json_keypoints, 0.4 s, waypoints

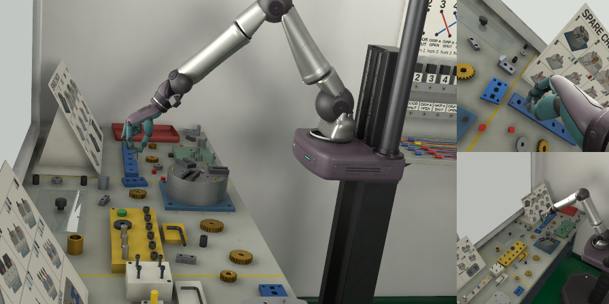R 631 -77 81, 0 0 -100, 100 0 0, 3, tips 15 39 124, 24 56 125, 6 57 125, -10 43 56, -22 42 51. Base. Camera 830 1627 631, -26 -92 -30, -97 23 11
{"arm": {"points": [631.4, -76.9, 201.3, 620.1, -76.9, 81.3, 642.8, -77.0, 81.3], "thumb": [15.1, 38.7, 123.5], "index": [23.9, 55.7, 125.1], "middle": [5.6, 57.1, 124.7], "ring": [-10.5, 42.6, 55.9], "little": [-21.9, 42.1, 51.0]}, "base": [0.0, 0.0, 0.000]}

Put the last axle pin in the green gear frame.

{"arm": {"points": [567.8, -134.3, 223.2, 557.6, -134.2, 103.2, 577.6, -134.2, 103.2], "thumb": [16.1, 49.2, 119.5], "index": [22.8, 49.8, 123.1], "middle": [5.6, 52.1, 121.7], "ring": [-10.7, 42.8, 55.6], "little": [-21.5, 42.2, 51.1]}}
